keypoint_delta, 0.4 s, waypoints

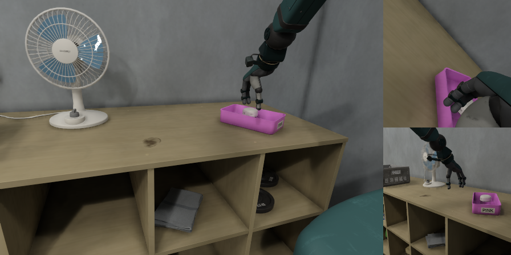R 209 185 788, 10 99 -1, -26 4 96, 70, tips 15 5 124, 21 90 126, 4 90 126. Camera 993, 1 34 94, 100 -4 0

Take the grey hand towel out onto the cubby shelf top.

R462502415496495490493504479t499503500i500499500m500498499
